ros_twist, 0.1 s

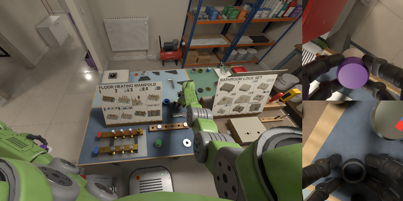R 602 -315 15, 1 0 -100, -59 81 0, 32, tips 18 -24 146, 18 24 146, -18 23 146, -18 -24 147. L 299 557 209, 0 0 -100, 86 51 0, 21, tips 18 19 145, 18 -18 145, -18 -17 145, -18 18 145. Base. Head -6 54. Camera 105 -6 844, 58 -6 -81, -10 -100 0

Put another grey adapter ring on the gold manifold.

right_twist: {linear: {x: 0.000, y: 0.000, z: 0.000}, angular: {x: 0.00, y: 0.00, z: 0.00}}
right_gripper: {position: 0.030}
right_thumb: {thumb_x: 0.000, thumb_y: 0.036, thumb_z: 0.000}
right_index: {index_x: 0.000, index_y: -0.029, index_z: 0.001}
right_middle: {middle_x: 0.000, middle_y: -0.042, middle_z: -0.002}
right_ring: {ring_x: 0.000, ring_y: 0.035, ring_z: -0.001}
left_twist: {linear: {x: 0.000, y: 0.000, z: 0.000}, angular: {x: 0.00, y: 0.00, z: 0.00}}
left_gripper: {position: 0.007}
left_thumb: {thumb_x: 0.000, thumb_y: 0.000, thumb_z: 0.000}
left_index: {index_x: 0.000, index_y: 0.000, index_z: 0.000}
left_middle: {middle_x: 0.000, middle_y: 0.000, middle_z: 0.000}
left_ring: {ring_x: 0.000, ring_y: 0.000, ring_z: 0.000}
cmd_vel: {linear: {x: 0.000, y: 0.000}, angular: {z: 0.00}}
head: {pan: 0.00, tilt: 0.00}
